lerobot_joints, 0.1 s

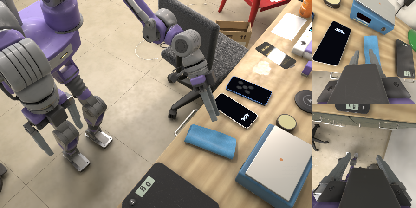R joints 7 17 91 1 82 -7, 499 -243 1010, 0 0 -100, 0 -100 0, 80. L joints 1 40 119 21 41 12, 711 130 857, 66 -23 -71, 21 -85 47, 30. Torso joints 286. Camera 880 -358 1570, -38 46 -80, 79 62 -2
{"right_j1.pos": 7.4, "right_j2.pos": 16.6, "right_j3.pos": 91.2, "right_j4.pos": 1.0, "right_j5.pos": 82.2, "right_j6.pos": -7.5, "right_grip.pos": 100, "left_j1.pos": 0.8, "left_j2.pos": 39.6, "left_j3.pos": 119.1, "left_j4.pos": 21.1, "left_j5.pos": 41.4, "left_j6.pos": 11.9, "left_grip.pos": 38, "t1.pos": 286.0}

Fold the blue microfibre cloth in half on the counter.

{"right_j1.pos": 7.5, "right_j2.pos": 16.6, "right_j3.pos": 91.3, "right_j4.pos": 1.0, "right_j5.pos": 82.2, "right_j6.pos": -7.5, "right_grip.pos": 100, "left_j1.pos": -2.1, "left_j2.pos": 33.4, "left_j3.pos": 115.2, "left_j4.pos": 7.8, "left_j5.pos": 42.6, "left_j6.pos": 18.6, "left_grip.pos": 49, "t1.pos": 286.0}
